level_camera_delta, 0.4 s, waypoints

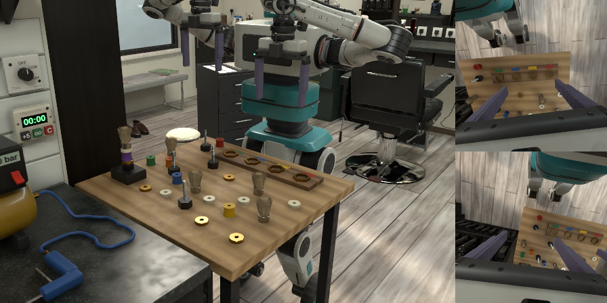R -84 256 1409, 0 100 0, 80 0 -61, 128. L 150 311 1186, 0 100 0, 80 0 -60, 128. Base. Camera 542, 0 37 93, 100 0 0

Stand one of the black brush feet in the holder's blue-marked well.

R500500500 L500500500 B518500500
